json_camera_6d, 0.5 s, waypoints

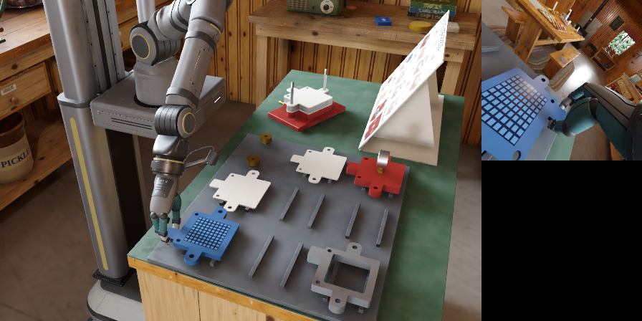R -135 142 925, 9 85 52, -35 52 -78, 12, tips 13 21 104, 13 56 105, 5 37 54. Base. Camera 657, -1 -84 -55
{"arm": {"position": [-0.135, 0.142, 0.925], "rotation": [0.931, 0.117, -0.346, -0.355, 0.516, -0.780], "gripper": 0.012, "thumb": [0.013, 0.021, 0.104], "index": [0.013, 0.056, 0.105], "middle": [0.005, 0.037, 0.054]}, "base": [0.000, 0.000, 0.000]}

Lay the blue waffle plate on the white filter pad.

{"arm": {"position": [-0.113, 0.097, 0.886], "rotation": [0.931, 0.117, -0.346, -0.354, 0.517, -0.779], "gripper": 0.000, "thumb": [0.014, 0.043, 0.097], "index": [0.016, 0.035, 0.098], "middle": [0.005, 0.038, 0.052]}, "base": [0.000, 0.000, 0.000]}
